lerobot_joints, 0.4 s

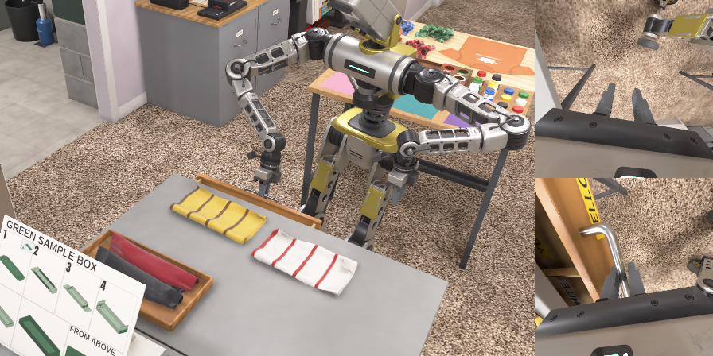R joints 72 33 -114 101 -134 56 -14, 426 -122 754, 29 5 -95, -93 -20 -30, 16. L joints 76 82 -92 134 83 -84 -35, 273 300 912, -11 -1 -99, -99 -5 11, 30. Torso joints 434. Base. Camera 1580 835 1952, -62 -51 -59, -66 75 5
{"right_j1.pos": 72.2, "right_j2.pos": 33.2, "right_j3.pos": -114.4, "right_j4.pos": 101.1, "right_j5.pos": -133.7, "right_j6.pos": 55.7, "right_j7.pos": -14.3, "right_grip.pos": 15, "left_j1.pos": 76.3, "left_j2.pos": 82.2, "left_j3.pos": -92.1, "left_j4.pos": 133.9, "left_j5.pos": 82.7, "left_j6.pos": -83.5, "left_j7.pos": -35.2, "left_grip.pos": 27, "t1.pos": 434.4, "forward.pos": 0.0, "left.pos": 0.0, "turn_left.pos": 0.0}

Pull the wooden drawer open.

{"right_j1.pos": 72.0, "right_j2.pos": 34.0, "right_j3.pos": -114.7, "right_j4.pos": 102.8, "right_j5.pos": -133.5, "right_j6.pos": 56.5, "right_j7.pos": -13.9, "right_grip.pos": 14, "left_j1.pos": 76.3, "left_j2.pos": 82.2, "left_j3.pos": -92.1, "left_j4.pos": 134.0, "left_j5.pos": 82.7, "left_j6.pos": -83.6, "left_j7.pos": -35.1, "left_grip.pos": 27, "t1.pos": 434.4, "forward.pos": 0.2, "left.pos": 0.0, "turn_left.pos": 0.0}
